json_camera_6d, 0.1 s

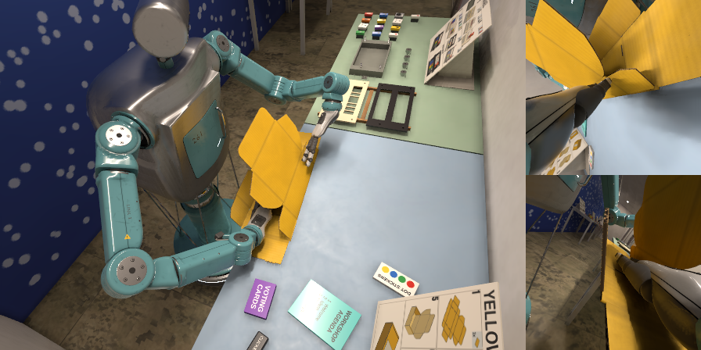R 6 157 1006, 17 30 94, 45 -87 19, 30, tips 55 104 74, 27 143 97, 5 155 100. L 237 -82 1033, 48 82 31, 83 -53 14, 28, tips 55 -104 74, 28 -145 95, 5 -148 108. Base. Camera 1590, -11 -65 -75
{"right": {"position": [0.006, 0.157, 1.006], "rotation": [-0.874, -0.394, 0.283, 0.455, -0.869, 0.195], "gripper": 0.030, "thumb": [0.055, 0.104, 0.074], "index": [0.027, 0.143, 0.097], "middle": [0.005, 0.155, 0.100]}, "left": {"position": [0.237, -0.082, 1.033], "rotation": [-0.282, -0.192, 0.940, 0.834, -0.534, 0.141], "gripper": 0.028, "thumb": [0.055, -0.104, 0.074], "index": [0.028, -0.145, 0.095], "middle": [0.005, -0.148, 0.108]}, "base": [0.000, 0.000, 0.000]}

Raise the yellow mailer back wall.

{"right": {"position": [0.004, 0.170, 1.016], "rotation": [-0.867, -0.418, 0.272, 0.484, -0.835, 0.261], "gripper": 0.015, "thumb": [0.055, 0.103, 0.075], "index": [0.027, 0.140, 0.101], "middle": [0.000, 0.121, 0.126]}, "left": {"position": [0.232, -0.077, 1.034], "rotation": [-0.312, -0.216, 0.925, 0.822, -0.550, 0.149], "gripper": 0.030, "thumb": [0.056, -0.104, 0.074], "index": [0.030, -0.147, 0.088], "middle": [0.004, -0.153, 0.102]}, "base": [0.000, 0.000, 0.000]}
